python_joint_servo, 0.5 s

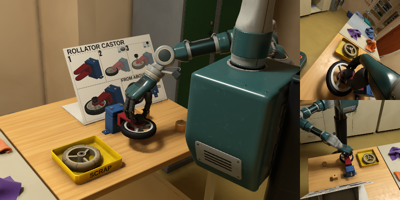R joints 95 67 -111 107 114 -44 -45, 480 -186 935, -2 1 -100, 33 94 0, 26, tips 14 25 124, 23 67 126, 6 66 126, -10 43 56, -22 42 51. Torso joints 717. Base. Camera -225 675 1538, 55 -71 -44, -78 -63 5
arm.servo_j([1.650, 1.165, -1.931, 1.861, 1.988, -0.772, -0.782])
arm.gripper.move(0.026)
arm.move_thumb(0.014, 0.025, 0.124)
arm.move_index(0.023, 0.067, 0.126)
arm.move_middle(0.006, 0.066, 0.126)
arm.move_ring(-0.010, 0.043, 0.056)
arm.move_little(-0.022, 0.042, 0.051)
torso.move(0.717)
base.move(0.000, 0.000, 0.000)

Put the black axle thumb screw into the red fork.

arm.servo_j([1.808, 1.217, -2.109, 2.116, 1.192, -0.664, 0.494])
arm.gripper.move(0.010)
arm.move_thumb(0.020, 0.057, 0.113)
arm.move_index(0.021, 0.047, 0.119)
arm.move_middle(0.006, 0.051, 0.120)
arm.move_ring(-0.010, 0.043, 0.057)
torso.move(0.711)
